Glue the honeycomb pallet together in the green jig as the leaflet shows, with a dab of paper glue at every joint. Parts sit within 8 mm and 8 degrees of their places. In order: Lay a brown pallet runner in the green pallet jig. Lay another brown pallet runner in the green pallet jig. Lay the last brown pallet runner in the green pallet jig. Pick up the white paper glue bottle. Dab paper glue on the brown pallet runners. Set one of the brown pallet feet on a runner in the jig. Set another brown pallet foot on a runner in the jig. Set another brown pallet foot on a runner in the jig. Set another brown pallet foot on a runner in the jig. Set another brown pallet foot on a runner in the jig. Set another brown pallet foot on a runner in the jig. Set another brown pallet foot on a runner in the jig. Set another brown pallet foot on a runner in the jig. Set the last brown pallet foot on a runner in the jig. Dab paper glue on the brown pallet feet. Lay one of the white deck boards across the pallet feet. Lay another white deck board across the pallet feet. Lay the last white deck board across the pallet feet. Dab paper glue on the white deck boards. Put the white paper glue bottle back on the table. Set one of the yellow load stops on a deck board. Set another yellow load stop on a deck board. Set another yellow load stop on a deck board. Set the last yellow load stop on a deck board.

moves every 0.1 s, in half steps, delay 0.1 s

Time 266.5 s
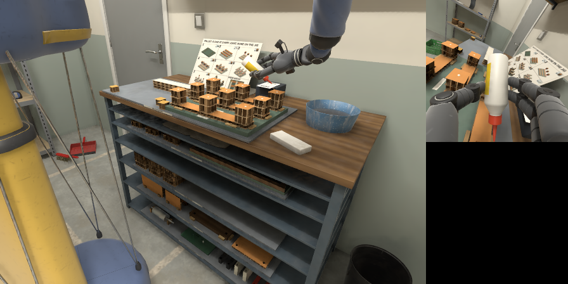C527 R547552508437536568555458573039t500468676i515530678m485529678e554439371

R378504551545462456500
R379506548545462456500
R375504548548462457500
R378504546548462459500
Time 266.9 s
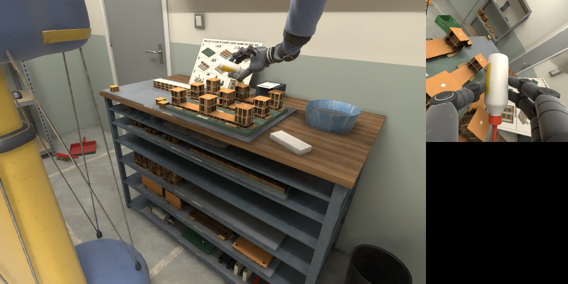C527 R522553518430536562517424563039t500468676i515530678m485529678e556443379

R375504548548462459500
R377504549549462461500
R377506549549462461500e511530577
R379506548550462463500e509528582
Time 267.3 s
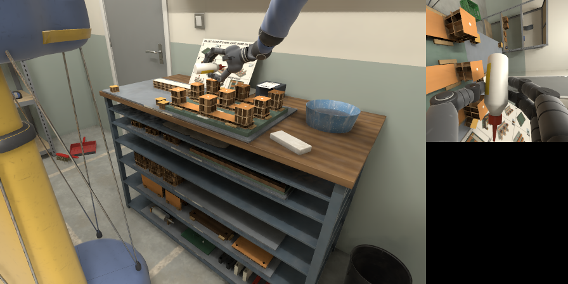C527 R497554528425537554478408532039t500468676i515530678m485528678e558449390

R372504551554460461500e508528590
R372506551552460464500e504530597
R379506548552462468500
R379506548555462470500
